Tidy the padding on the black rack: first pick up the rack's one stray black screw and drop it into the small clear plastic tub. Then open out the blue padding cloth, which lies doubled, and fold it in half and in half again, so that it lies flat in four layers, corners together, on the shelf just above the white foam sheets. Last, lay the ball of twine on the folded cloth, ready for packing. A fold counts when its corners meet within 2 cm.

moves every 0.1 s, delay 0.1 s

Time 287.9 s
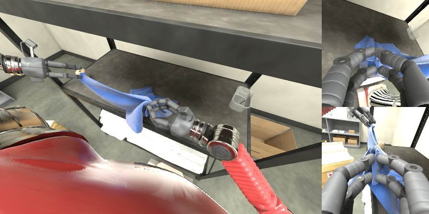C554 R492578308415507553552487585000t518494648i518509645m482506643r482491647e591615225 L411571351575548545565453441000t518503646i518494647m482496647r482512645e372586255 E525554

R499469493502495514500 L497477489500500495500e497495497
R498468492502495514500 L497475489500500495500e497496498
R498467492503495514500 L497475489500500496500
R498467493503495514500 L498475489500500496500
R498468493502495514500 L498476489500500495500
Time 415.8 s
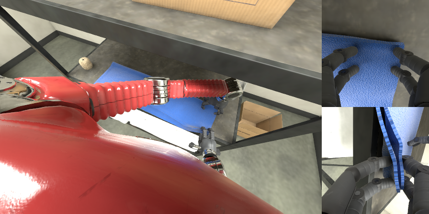C563 R560658289519565573517424563000t518519635i518532647m482533647r482523630e558607165 L578657330504600508588501453057t519536647i518463646m482463646r482536647e495586315 E525563

L499501500t500495500i500505500r500495500
Lt500494500i500505500m500505500r500495500
Lt500494500i500505500m500505500r500495500
Lt500494500i500505500r500495500
L500501500t500494500i500505500m500505500r500495500
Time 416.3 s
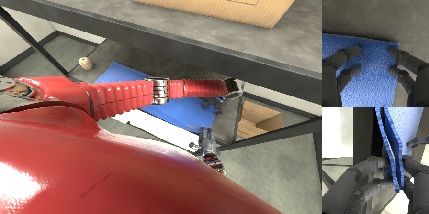C563 R560658289519565573517424563000t518518635i518531647m482533647r482523630e558607165 L578657330504600508588501453041t519527647i518470646m482468647r482531647e495586315 E525563

Lt500494500i500505500m500505500r500495500
Lt500494500i500505500m500505500r500495500
Lt500494500i500505500m500505500r500495500
Lt500494500i500505500m500506500r500495500
Lt500494500i500505500r500495500
